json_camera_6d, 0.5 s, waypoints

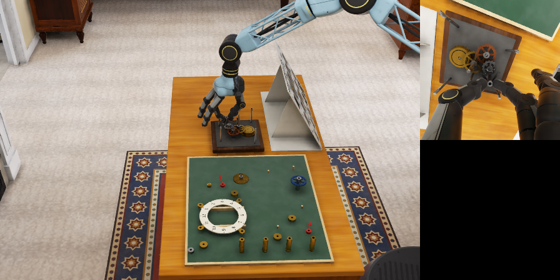R 64 -95 1955, -5 82 57, -96 11 -25, 9, tips 0 -18 176, 30 95 176, 0 15 178, -30 95 176. Camera 1205, -1 -79 -61
{"arm": {"position": [0.064, -0.095, 1.955], "rotation": [0.273, 0.556, -0.785, -0.961, 0.115, -0.253], "gripper": 0.009, "thumb": [0.000, -0.018, 0.176], "index": [0.030, 0.095, 0.176], "middle": [0.000, 0.015, 0.178], "ring": [-0.030, 0.095, 0.176]}}

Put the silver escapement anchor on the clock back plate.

{"arm": {"position": [0.064, -0.090, 1.958], "rotation": [0.273, 0.557, -0.785, -0.961, 0.115, -0.253], "gripper": 0.000, "thumb": [0.000, -0.012, 0.174], "index": [0.030, 0.094, 0.176], "middle": [0.000, 0.006, 0.175], "ring": [-0.030, 0.095, 0.176]}}
